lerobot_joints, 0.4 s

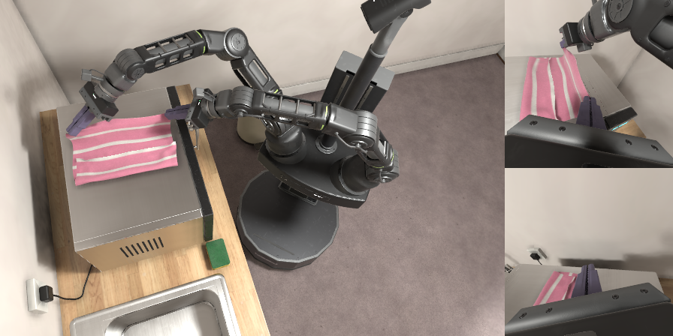R joints -67 -28 -79 76 -49 44 2, 517 -684 365, 74 -36 -57, -44 -90 0, 2. L joints -64 47 7 62 -6 36 -8, 328 -477 366, 20 -80 -57, -97 -24 -1, 2. Torso joints 586. Camera 847 -49 1322, -44 -12 -89, -44 89 10
{"right_j1.pos": -66.7, "right_j2.pos": -27.7, "right_j3.pos": -79.2, "right_j4.pos": 75.9, "right_j5.pos": -49.2, "right_j6.pos": 44.2, "right_j7.pos": 2.0, "right_grip.pos": 2, "left_j1.pos": -64.1, "left_j2.pos": 46.6, "left_j3.pos": 7.2, "left_j4.pos": 61.9, "left_j5.pos": -6.0, "left_j6.pos": 35.6, "left_j7.pos": -7.7, "left_grip.pos": 1, "t1.pos": 586.2}

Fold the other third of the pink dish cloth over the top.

{"right_j1.pos": -78.4, "right_j2.pos": -21.9, "right_j3.pos": -88.9, "right_j4.pos": 75.2, "right_j5.pos": -50.7, "right_j6.pos": 43.9, "right_j7.pos": 10.6, "right_grip.pos": 0, "left_j1.pos": -55.8, "left_j2.pos": 43.4, "left_j3.pos": 11.1, "left_j4.pos": 64.0, "left_j5.pos": -3.2, "left_j6.pos": 38.6, "left_j7.pos": -15.7, "left_grip.pos": 0, "t1.pos": 586.2}
